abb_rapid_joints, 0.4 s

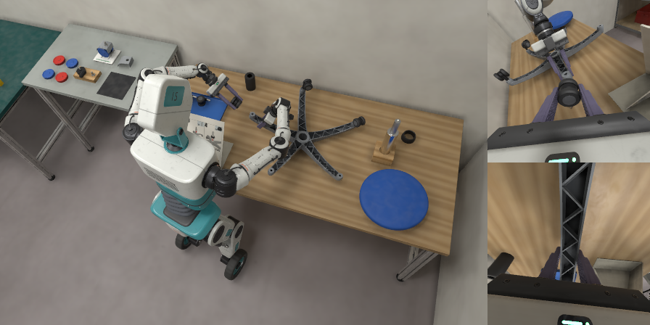R joints 74 18 -89 46 111 -67 104, 591 -63 93, -5 50 -87, -99 -11 0, 39. L joints 96 31 -124 65 -11 52 72, 579 77 198, 2 -78 -63, -98 13 -18, 49. Torso joints 365. Base. Camera -418 -763 1806, 38 33 -87, 53 -84 -9
T_ROB_R: MoveAbsJ [74.1,17.7,-88.6,46.1,111.2,-67.3,103.6], vmax, fine, tool0;
T_ROB_R: g_MoveTo 38.6;
T_ROB_L: MoveAbsJ [95.6,31.3,-124.2,64.8,-11.5,52.3,71.8], vmax, fine, tool0;
T_ROB_L: g_MoveTo 49.3;
Set_torso [365.2];
Set_base [0.0,0.0,0.0];

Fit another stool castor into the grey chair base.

T_ROB_R: MoveAbsJ [74.2,18.7,-88.7,47.6,110.8,-66.1,106.0], vmax, fine, tool0;
T_ROB_R: g_MoveTo 27.7;
T_ROB_L: MoveAbsJ [94.8,30.4,-124.3,64.8,-5.5,52.2,84.5], vmax, fine, tool0;
T_ROB_L: g_MoveTo 39.3;
